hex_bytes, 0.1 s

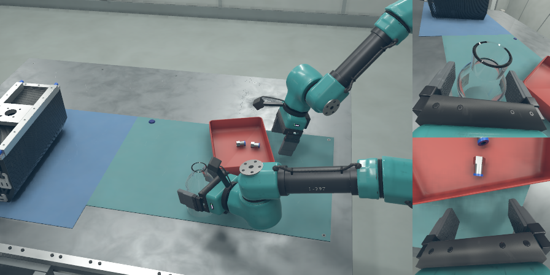R 186 848 1086, -27 96 -2, -7 0 100, 94. L -52 809 865, -77 21 60, 62 0 79, 90. Camera 881, -2 61 79, 100 4 0

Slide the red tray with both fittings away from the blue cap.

80080080080080080000F800800800800800800000
